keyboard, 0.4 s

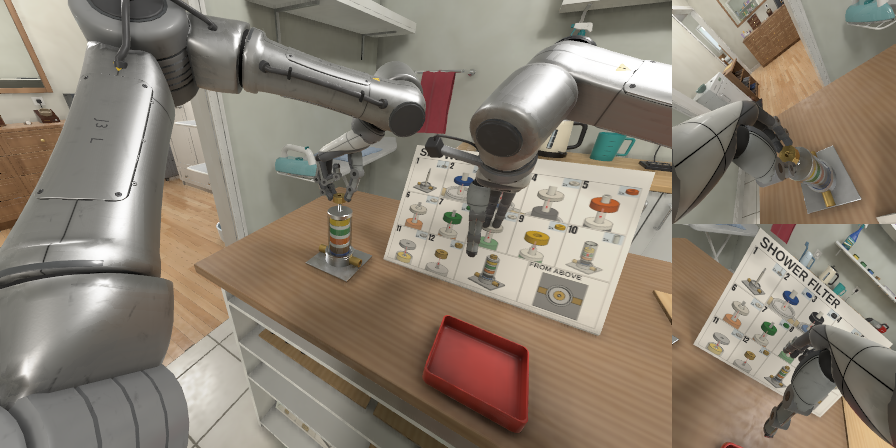R 251 237 408, 0 100 0, 58 0 81, 104, tips 9 -10 133, 25 112 135, 7 113 135, -11 113 131. L 8 217 545, 0 100 0, 90 0 -44, 22, tips 15 -31 134, 26 -70 135, 7 -69 135, -11 -46 60. Head 35 28. Camera 1282, 0 47 88, 100 0 0

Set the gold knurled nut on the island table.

L> a28 r11 e14 x15 thumb -1 4 3 index 0 -3 1 middle 0 -2 1
